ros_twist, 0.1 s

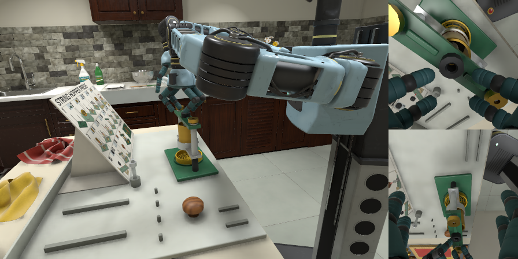R 528 -71 241, -10 24 -97, -92 -38 0, 112, tips 18 -66 131, 19 66 131, -19 66 131, -19 -66 131. L 460 107 191, 2 4 -100, -92 40 0, 37, tips 19 26 111, 19 -26 111, -19 -27 111, -19 26 111. Base. Camera 295 754 377, 19 -92 -34, -98 -18 -4

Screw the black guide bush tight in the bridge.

right_twist: {linear: {x: 0.000, y: 0.000, z: 0.000}, angular: {x: 0.00, y: 0.00, z: 0.00}}
right_gripper: {position: 0.112}
right_thumb: {thumb_x: 0.000, thumb_y: 0.000, thumb_z: 0.000}
right_index: {index_x: 0.000, index_y: 0.000, index_z: 0.000}
right_middle: {middle_x: 0.000, middle_y: 0.000, middle_z: 0.000}
right_ring: {ring_x: 0.000, ring_y: 0.000, ring_z: 0.000}
left_twist: {linear: {x: -0.016, y: 0.000, z: 0.007}, angular: {x: 0.07, y: 0.00, z: 0.66}}
left_gripper: {position: 0.037}
left_thumb: {thumb_x: 0.000, thumb_y: 0.000, thumb_z: 0.000}
left_index: {index_x: 0.000, index_y: 0.000, index_z: 0.000}
left_middle: {middle_x: 0.000, middle_y: 0.000, middle_z: 0.000}
left_ring: {ring_x: 0.000, ring_y: 0.000, ring_z: 0.000}
cmd_vel: {linear: {x: 0.000, y: 0.000}, angular: {z: 0.00}}
